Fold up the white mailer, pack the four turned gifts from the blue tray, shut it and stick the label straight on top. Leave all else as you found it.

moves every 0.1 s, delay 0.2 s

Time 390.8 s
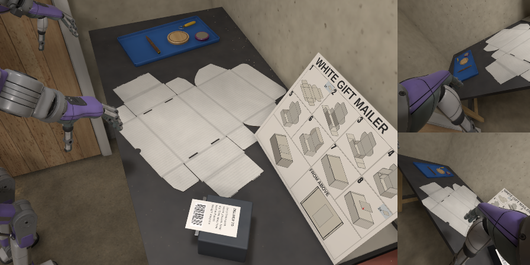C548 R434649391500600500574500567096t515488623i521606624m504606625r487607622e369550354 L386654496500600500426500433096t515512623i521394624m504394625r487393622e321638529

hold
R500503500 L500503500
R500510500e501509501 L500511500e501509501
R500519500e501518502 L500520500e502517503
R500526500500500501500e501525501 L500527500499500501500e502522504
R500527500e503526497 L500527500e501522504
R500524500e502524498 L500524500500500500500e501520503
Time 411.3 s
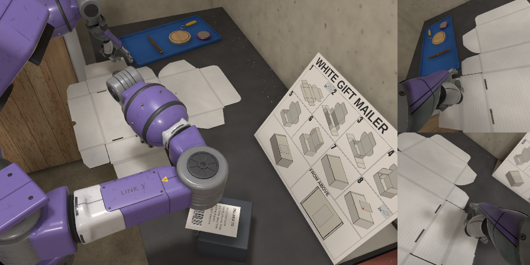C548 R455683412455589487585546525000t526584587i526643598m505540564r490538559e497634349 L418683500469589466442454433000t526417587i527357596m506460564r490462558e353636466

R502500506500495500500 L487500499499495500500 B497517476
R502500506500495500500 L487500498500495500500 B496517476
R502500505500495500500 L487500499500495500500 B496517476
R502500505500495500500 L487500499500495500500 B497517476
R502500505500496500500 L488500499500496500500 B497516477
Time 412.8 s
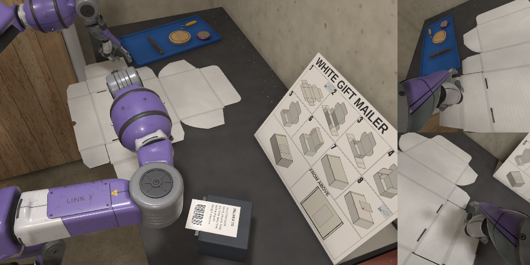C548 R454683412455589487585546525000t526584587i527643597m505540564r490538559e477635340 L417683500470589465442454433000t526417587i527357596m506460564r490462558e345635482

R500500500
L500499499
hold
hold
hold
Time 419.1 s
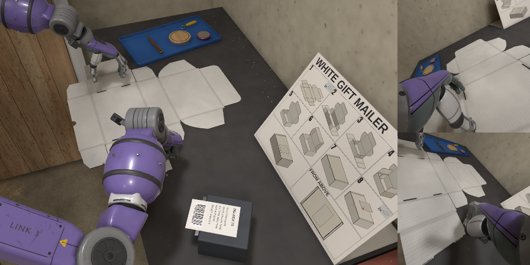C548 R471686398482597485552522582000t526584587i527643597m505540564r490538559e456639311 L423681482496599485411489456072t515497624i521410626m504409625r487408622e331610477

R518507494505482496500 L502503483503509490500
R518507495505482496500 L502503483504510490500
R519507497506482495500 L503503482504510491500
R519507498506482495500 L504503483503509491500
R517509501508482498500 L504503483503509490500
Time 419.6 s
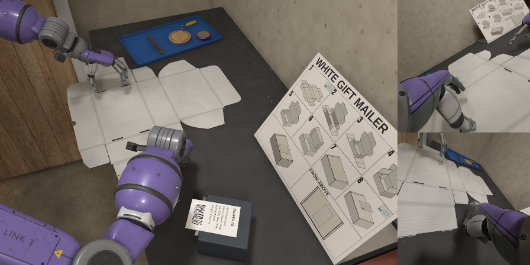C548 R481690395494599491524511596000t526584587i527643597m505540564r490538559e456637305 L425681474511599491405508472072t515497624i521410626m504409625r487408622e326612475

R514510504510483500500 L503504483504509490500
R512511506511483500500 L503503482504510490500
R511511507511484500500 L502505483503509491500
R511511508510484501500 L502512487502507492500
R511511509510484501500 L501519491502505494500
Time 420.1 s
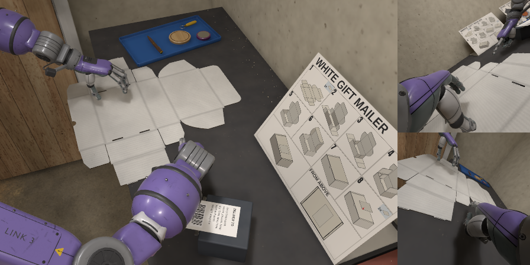C548 R489695396499600505494495600000t526584587i527643597m505540564r490538559e456637308 L428683465527596494404526489072t515497624i521410626m504409625r487408622e323615474

R507507507507489500500 L500515496501503497500
L500506498
hold
hold
L500503500
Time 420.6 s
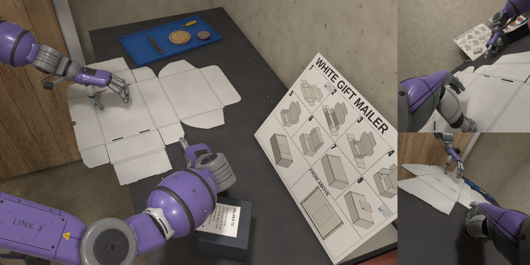C548 R493699400495598518474481595000t526584587i527643597m505540564r490538559e456640318 L428688461534594494406534497072t515497624i521410626m504409625r487408622e322621472

L500505500
L500507499
L499508499
L499510499
R500501502 L500511500
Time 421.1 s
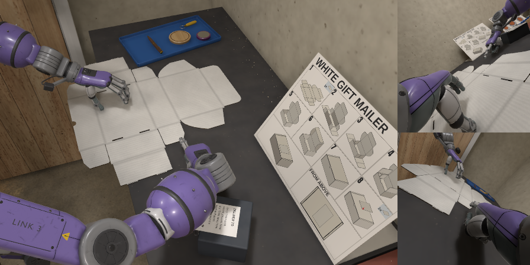C548 R493699400496598518474482595000t526584587i527643597m505540564r490538559e456640317 L428689460534594494406534497072t515497624i521410626m504409625r487408622e322621472

R496502511501500501500 Lt501502501
R492503522503500501500 L500507501
R490504529504500501500 Lt502502500
R490504529504500501500 Lt503503500
R489504529505500501500
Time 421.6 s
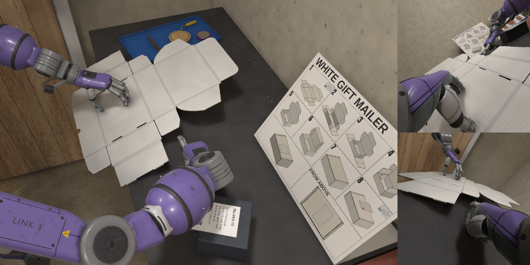C548 R491699404494598520474480594000t526584587i527643597m505540564r490538559e455641321 L428691460534594494406534498071t514496625i521410626m504410625r487408622e323622471

R489504528505500501500
R488504529504500501500 Lt503503500
R489503530504500501500i500501499
R489504530504500501500i499501499 Lt503504500
R490504528504500501500 Lm499499501
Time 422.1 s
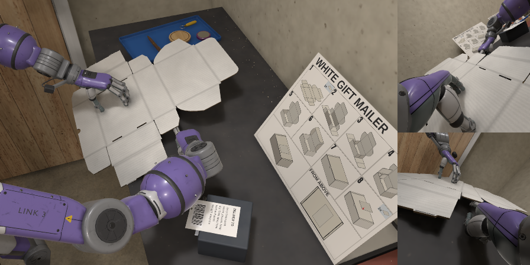C548 R485701419493596527474472592000t526584587i527643597m505540564r490538559e452644331 L428691460534594495406534498071t514496624i521410626m504410625r487408622e323622471

R494501518503501501500 L502508500499500505500t503504500
R497498508503501500500e500499501 L503509500499499510500
R500497501502500500500i501499500e502499495 L504509500499499513500e524484510
R500495500502500500500i502500499 L502509500499500514500t504504500m499497501e525483509
R499494501502500501500i504502496 L502509501499500515500t502501500
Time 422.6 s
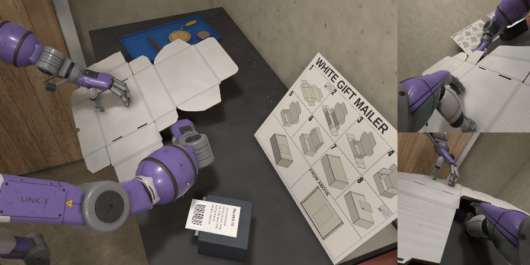C548 R481703430491594533475466591000t526584587i525643597m505540564r490538559e449644340 L429691460528596494404528498072t514497625i521410626m504411625r487408622e326620473

R498493501i505507491 L501510501499500516500t499498500m500496502
R497494502503499501500i506511487 L500511501498500517500t497497500
R498494502i506511487 L500512500498500517500m500495503
R498494502i505510487 L498512499499500513500m500495503r501500500
R498496501502499500500i504509487 Lm500494503
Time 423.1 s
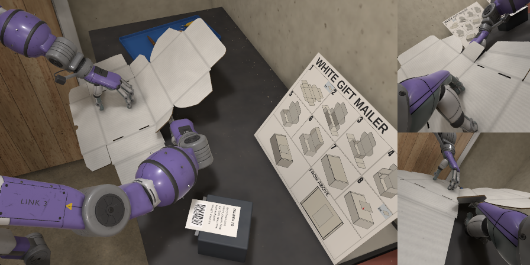C548 R481701429491593535476464590000t526584587i527641599m505540564r490538559e450644338 L430691461508600494400508497073t516498624i521410626m504411624r487408622e337612476

Ri502505492
Ri500499500 Lm499492502
Ri498497504 Lm499492502r499500500
R499501500i499498502 Lm499491502
Ri501502496
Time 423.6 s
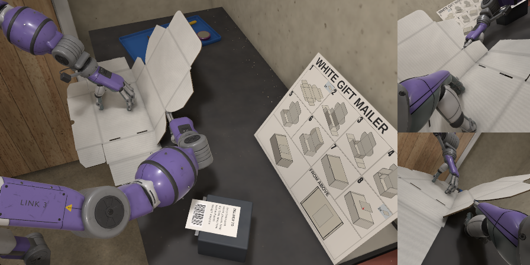C548 R480700430490592537476462589000t526584587i528649590m505540564r490538559e450644337 L430693460499600494400499497072t515498624i521410626m505412625r488408622e341611477

Ri504505493 Lm499490502
R497497498498496499500i507504493 Lm499489502
R493488496493491497500i509504493
R490481494490489496500i510503493 Lm499488501
R486482492489490496500i507499500
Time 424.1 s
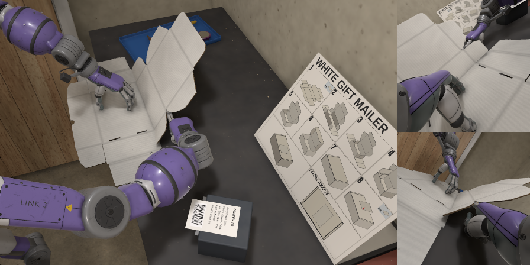C548 R480699429490593536475463589000t526584587i526647593m505540564r490538559e450644337 L430693460499600494400499497072t515498624i521410626m504412625r487408622e341611477

R483487490490493496500i501495505 Lm499488501
R480491488491496496500i496491511 Lm499488501
R479497488491498496500i493493509 Lm498487501
R478503488491499496500i494495506
R482506491493499497500i499495507 Lm499487500
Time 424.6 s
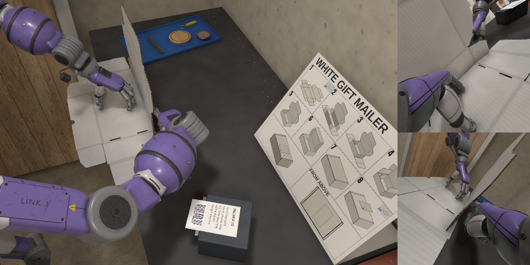C548 R473692425493598518461481590000t526584587i528644595m505540564r490538559e455640332 L430693460499600494400499497072t515498624i521410626m504411626r487408622e340611477

Ri508495506 Lm499490500
R504505501500498500500t502499499i513495506
R517504508505498503500t502497500i513497503 Lm500491501
R526507512509499504500t500500499i514504494 Lm500492501
R530510512511501504500t498501501i514504494
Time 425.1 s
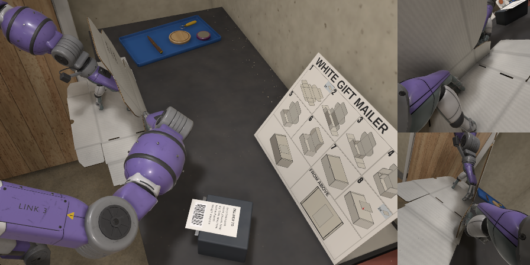C548 R467691422496599511461488591000t526584587i521641600m505540564r490538559e455640328 L430693460499600494400499497074t515497624i521410626m503407625r487408622e340611477

R527514508512504504500 Lm499493501
R521516502512508504500t498501501i504505494
R514516497509509503500i494506493 Lm499494501
R507510497505506501500i487506493
Ri487505493 Lm500495501
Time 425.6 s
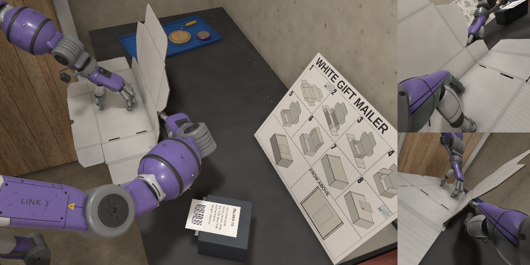C548 R479696427489595530468468589000t525584587i537644596m505540564r490538559e452642336 L430693461499600494400499497074t515497624i521410626m504407625r487408622e340611477

Ri487504493
hold
Ri499502496 Lm500496501
Ri510499502
R502500501i513495507
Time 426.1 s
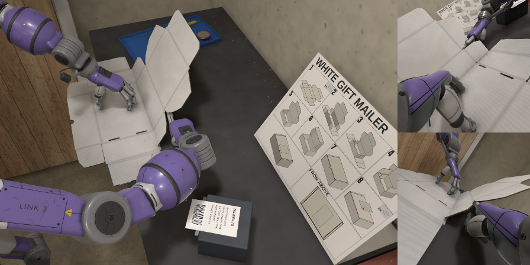C548 R481698426490593534473464589000t525584587i518650587m505540564r490538559e451644334 L430693461499600494400499497074t515497624i521410626m504407625r487408622e341611477

Ri512489514 Lm500497502
Ri512486515
Ri508487513
Ri502491509 Lm500497501
Ri492500501
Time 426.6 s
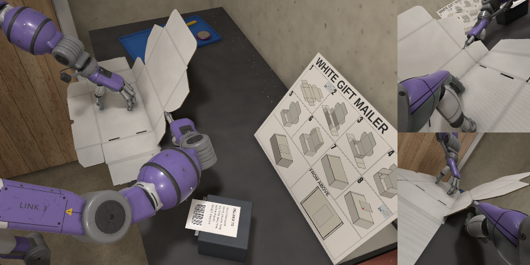C548 R481698426490593535473464589000t525584587i532641600m505540564r490538559e451644335 L430693461499600494400499497074t515497624i521410626m504408625r487408622e341611477

Ri488510490 Lm500497501
Ri488509491 Lm499498501
Ri488509489
R503501495498500499500i491509487
R510501482493499497500i499509488 L498507500
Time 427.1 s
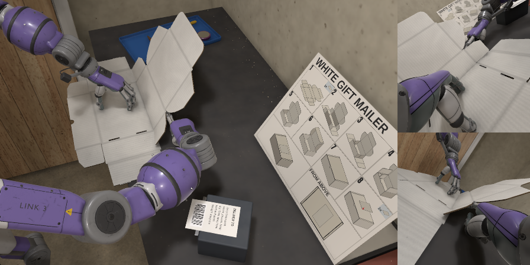C548 R481698426490593535473464589000t525584587i524641600m505540564r490538559e451644335 L430693461499600494400499497074t515497624i521410626m504408625r487408622e341611476

R516500470488499496500i509506491e514488481 Lm500499501
R517500465486499496500i514499501
R512499468487499497500i512495507
R499495477492500498500i505497504
R487490486495500498500i499500501
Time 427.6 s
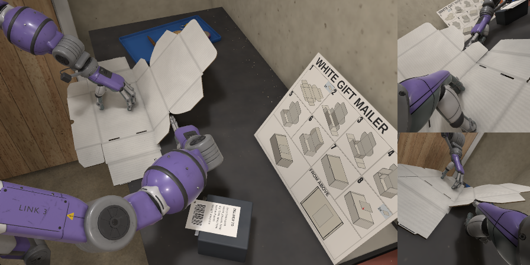C548 R486698415494598521470478593000t525584587i525649589m505540564r490538559e455640328 L430693461499600494400499498073t515497624i521410626m504408625r487408622e341611477

R479487491495500499500i497503497
R477486495494500499500i495505493
R476486499494500499500i496505493 Lm500499502
R477486504494499498500i498505493
R479486510494499498500i503504493
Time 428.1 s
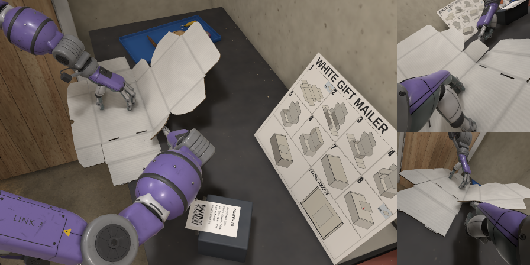C548 R480693407498600509470491595000t525584587i526646594m505540564r490538559e457638317 L430693461499600494400499497073t515497624i521410626m504409625r487408622e341611477

R481487515494499498500i508503494
R485489519494500498500i512503495 Lm500499501
R490491523494500498500i512503494e505491526
R494492525494500499500i508502496
R498496516i500497504 Lm499500501
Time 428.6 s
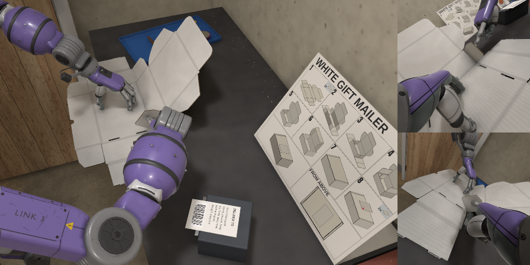C548 R470687411501600498470502595000t525584587i529649589m505540564r490538559e459636320 L430693461499600494400499497073t515497624i521410626m504409626r487408622e341611477

R503503493502500501500i490494510
R510507474507500502500i485489515
R520509468509500503500i485488514 L497507499499499503500
R522508476509500503500i490489511
R514505489i501500500
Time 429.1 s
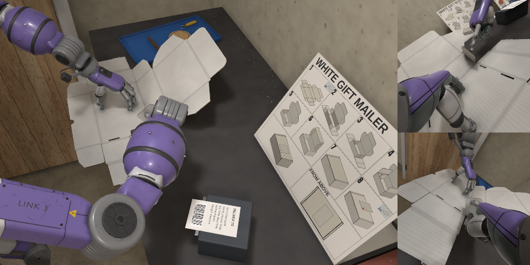C548 R470686415501600496470505595000t525584587i530647592m505540564r490538559e459634322 L430693461499600494400499498073t515497624i521410626m504409625r487408622e341611477

Ri506505495 Lm500500501
R501500501i507507493
Ri504504496 Lm500500501
R498501498500501500500i502502498 L497503500t500505500i500494500m500494501r500495500
R492500492500503500500 L496495499499499505500t500511500i500489500m500487501r500490500
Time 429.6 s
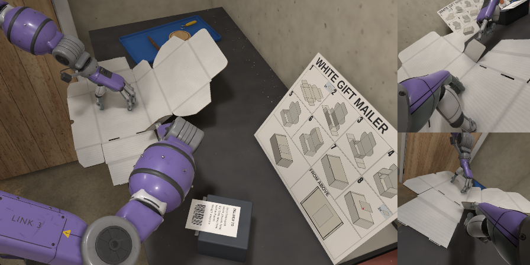C548 R476688407498600505470494595000t525584587i524641599m505540564r490538559e458636315 L430693461499600494400499497073t515497624i521410626m504409625r487408622e341611476

R486500486500506500500 L494488498498497508500t500514499i500486499m500481500r500486500
R482499484500507500500 L492486497497494512500i500491498m500483499
R481500484500508500500 L489488497497492515500m500495499
R481500484500507500500 L488491497497492517500m500502499
R482500485500507500500 L488491498497492517500m500504500
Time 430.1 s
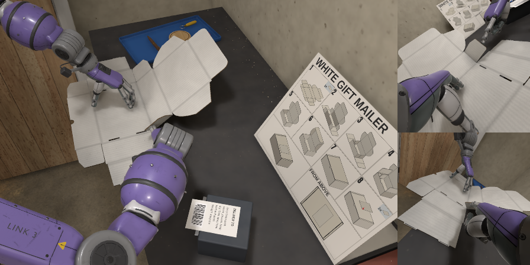C548 R471688402499600506476494597000t525584587i526643597m505540564r490538559e457636307 L427689460490599491401489493096t515510623i521396625m504391626r487395622e341609477

R482499485500507500500 L489492498497492517500
R481499485500508501500 L490492499497492516500m500501500e515491500
R482499485500507501500 L490492499496492516500e516491500
R482499485500507500500 L491494499497492516500
R482500486499507500500 L492500498497493515500
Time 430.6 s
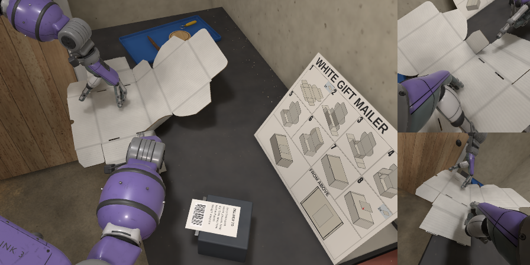C548 R462687395500600506490494599000t525584587i526643597m505540564r490538559e454636296 L420684458464592483410461480096t515512623i521397625m504393625r487394622e347605477

R477501487500507500500 L494503499498494512500
R465506490503505500500 L497505500
R454511491506503500500 L499505500
R447515492507503500500 L500505500
R447515492507503500500e471517483 L500505500
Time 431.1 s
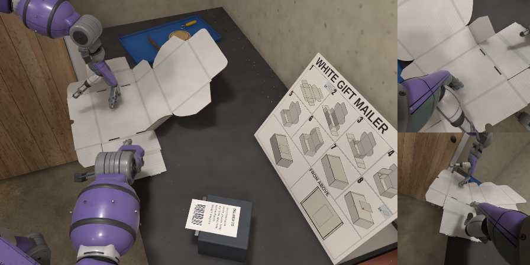C548 R450688388501600507502493600000t525584587i526643597m505540564r490538559e448637286 L416683458447581474424441473096t515512623i521397625m504393625r487394622e353604477

R448515492507503500500 L500505500
R449514492507503500500 L500505500
R450514494506503500500 L499506500
R452515502506504499500 L498506500
R458517517506506499500 L498507499m500496500
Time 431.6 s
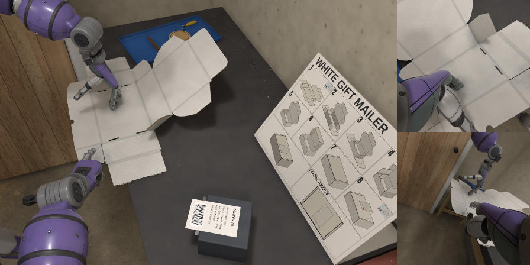C548 R423695384502598519507481598000t525584587i526643597m505540564r490538559e432646278 L417685458448581474423442473096t515512623i521396625m504396625r487394622e354605476

R464519530505508499500 L498509499m500495500r501498499
R467520537504509499500 L498510499m500494500
R469521539504509499500 L497511499m500492500r501496499
R473521541504507499500e451521536 L496512499i500497499m500490500r501494499
R479522543503505499500e468517540 L496514499m500488499
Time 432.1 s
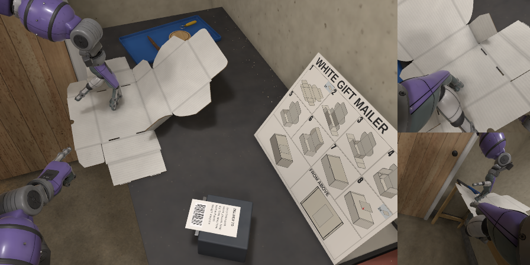C548 R402704394506596528518471594000t525584587i526643597m505540564r490538559e404661283 L417686458449583475422444472096t515512623i521397625m504399625r487397622e354605476

R485525545e482514544 L496515498i500495498m500486499r501492498
R491522538e494510538 L495516498i500494498m500485499r501491497
R497513524e500506524 Li500493497m500483498r501489497
R501505508e502502507 Li500491497m501481498r501488497
Re502501500 L495515499i500490496m501479497r501487497
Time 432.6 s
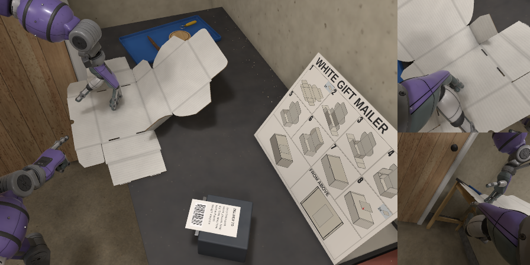C548 R392715415509594532525467591000t525584587i526643597m505540564r490538559e389669304 L418686458451584476421446471096t515512623i521399626m504401626r487399623e354605476

Li500489496m501477496r501486496
Li500489496m501476496r501486496
Lt500499500m501475495r501485495
L496516499t499509496i500490496
Lt498517492
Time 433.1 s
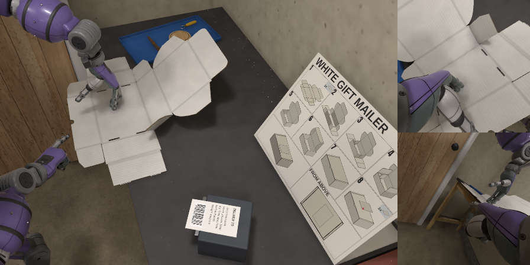C548 R392716417509594532525467591000t525584587i526643597m505540564r490538559e389670305 L418686458451584477421446470096t515512623i521397625m504401626r488397623e353605476

Lt498518491
Lt499511494
hold
hold
hold
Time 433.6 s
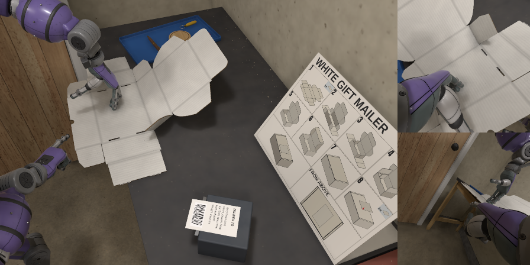C548 R392716417509594532525467591000t525584587i526643597m505540564r490538559e389670305 L417686458451584477421446470096t513530614i521396625m504400626r488396622e353605476

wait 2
R512501507
R522501512
R528502514
R526501513
R515492508
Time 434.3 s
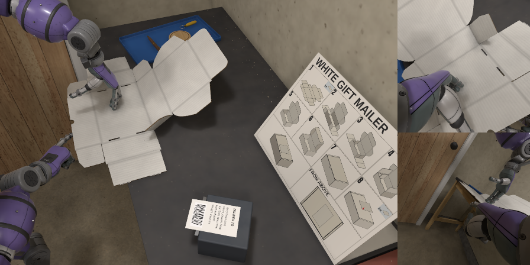C548 R395716419509594532525467591000t525584587i526643597m505540564r490538559e393670307 L417686458451584477421446470096t513531614i521396625m504400626r488396622e353605476

R505480504
R501473502
R503472502
R507472504i500503497e515499503
R511473505500499501500i500506493e519498505
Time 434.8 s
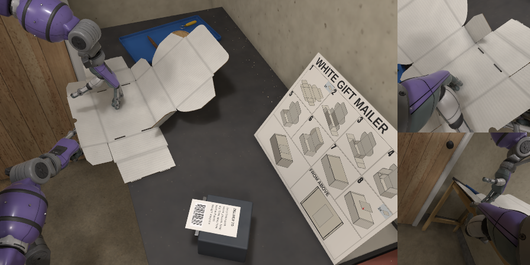C548 R401710421509594532525467591000t525584587i527642599m505540564r490538559e398671309 L418686458452585477421447470096t513530614i521391623m504397625r488393621e353605476

R516475507499498501500i499506492
R520476508498498501500i498505493
R524479508497498501500i496505493
R525483508497498501500i495505493
R519489506498499501500i493506493
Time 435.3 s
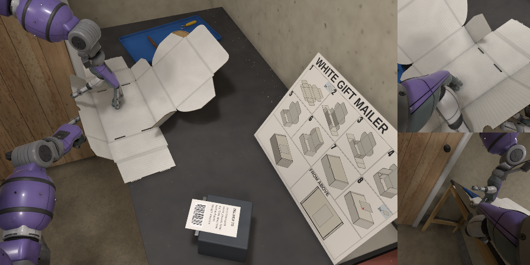C548 R406698423508595529522470593000t525584587i528641601m505540564r490538559e407670313 L418686458452585477421447470096t513530614i521391623m504397625r488393621e353605476

Ri491506493
Ri490505493
R504500502i491505493
Ri494505493
Ri498505493
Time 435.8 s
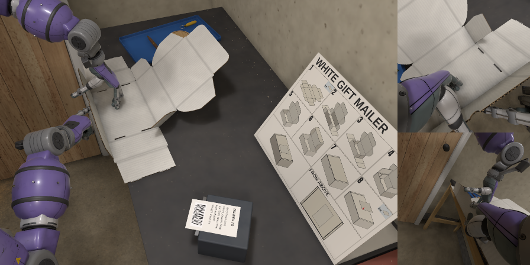C548 R412693425506596526519474595000t525584587i525642599m505540564r490538559e415668317 L418686458452585477421447470096t513530614i521390623m504397625r488393621e353605476

Ri502504493 Lt500497502
Ri506504493 Lt501488507
Ri508502496 Lt503478510
Ri507501499 Lt504478508
Ri502497505 Lt504472506
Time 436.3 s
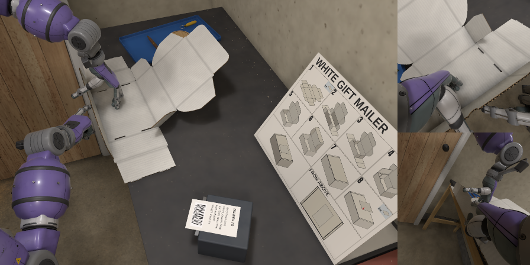C548 R413693425506596526520473594000t525584587i526645594m505540564r490538559e415668317 L418686458452585477421447470096t513527616i521390623m504397625r488393621e353605476

Ri494496507 Lt503478503
Ri487496506 Lt502481501
Ri486495506 Lt503479500
Ri486497502 Lt503477499
Ri489501498 Lt504475499
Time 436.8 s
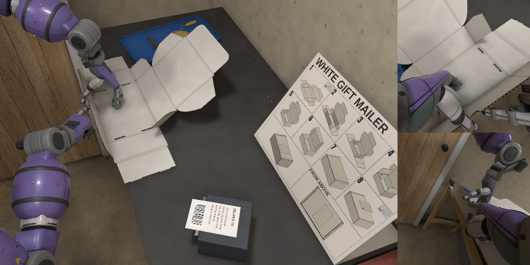C548 R413693425506596526520473594000t525584587i529642599m505540564r490538559e415668316 L418686458452585477421447470089t518497625i521389622m504396625r488392621e353605476

Ri496505493 Lt504474497
Ri506505494 Lt504476496
Ri510503496 Lt502483495
Ri509501500
hold
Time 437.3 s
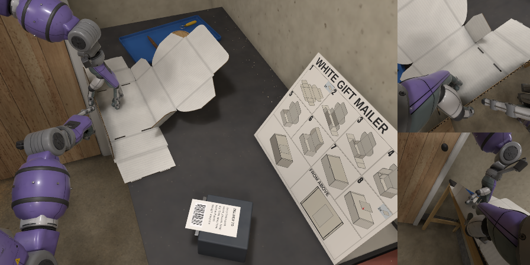C548 R413693425506596526521473594000t525584587i518643597m505540564r490538559e414668316 L418686458452585477421447470063t522470624i521389622m504396625r488391621e353605476

R502501500
R507503488499499500500i501499501
R514506472499498500500i500500499
R519508461499497500500i500500499
R520508458500497501500i500499500
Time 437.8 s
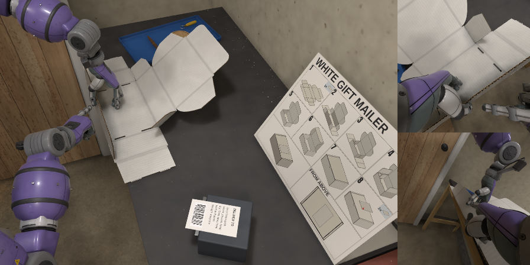C548 R414693423506596526520473594000t525584587i527644597m505540564r490538559e415668315 L418686458452585477421447470057t522465622i521389622m504396625r488392621e353605476

R521507459500497501500i500500501
R520506459499497501500 Lt497519503
R520507460499498500500 Lt494532503
R520509462e515472462 Lt493537501
R523507475499499500500i500501499 Lt494526499
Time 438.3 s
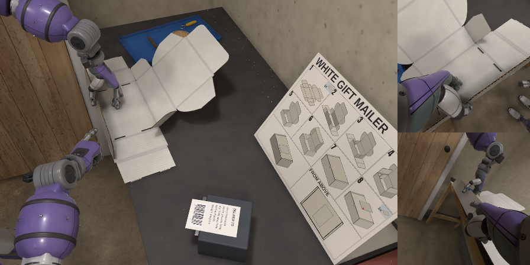C548 R423696401505596526516473595000t525584587i527644596m505540564r490538559e424659291 L418686458452585477421447470060t522468623i521389622m504396625r488392621e353605476

R526503494498498501500 Lt497509499
R529498508496496501500 Lt499499500
R531495514494494501500i500504494
R529492518492493501500i498505493
R526492522491493501500i497505493
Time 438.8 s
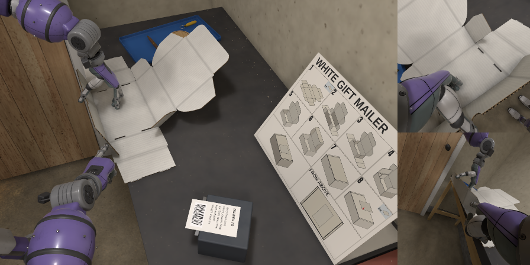C548 R434698391503597524512476596000t525584587i528644596m505540564r490538559e434648283 L418686458452585477421447470096t515504624i521389622m504396625r488392621e353605476

R520492525492493501500i496505493
R516493527492492500500i497504493
R510493529492492500500
R504493529492492500500i502502497
R497494527492492500500i505502497
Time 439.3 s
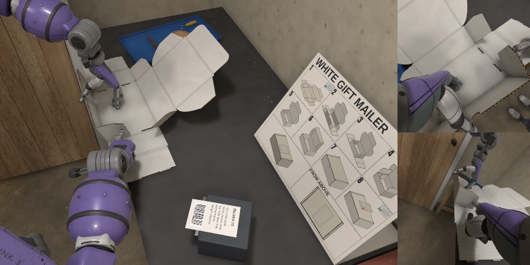C548 R445693401501599511499489599000t525584587i525650589m505540564r490538559e448644298 L418686458452585477421447470096t515503624i521389622m504396625r488392621e353605476

R492496523493492500500i508501498
R486498519495493500500i508498502
R483501513498493500500i506495506
R487502509i501493510
R496502504500498500500i495488514
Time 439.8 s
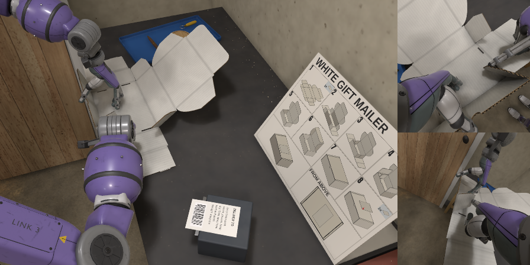C548 R443690412500600499485501599000t525584587i531650588m505540564r490538559e453643316 L418686458452585477421447470096t515503624i521389622m504396625r488392621e353605476

R508502495501503500500i490488514
R519503485503508500500i488491509
R519507473506511501500i489497501
R512510463510512501500i498505494
R500514453513511501500i505508492
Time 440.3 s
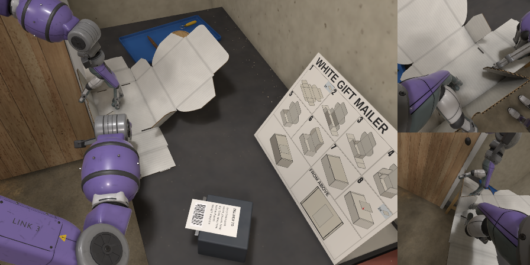C548 R442691411501600500486500599000t525584587i523636605m505540564r490538559e452644314 L418686458452585477421447470096t515503624i521389622m504396625r488392621e353605476

R491515448515509500500i508507493
R478518456514510500500
R467521472511513499500i503502499
R457525486509517499500
R454525493508518499500i501500500
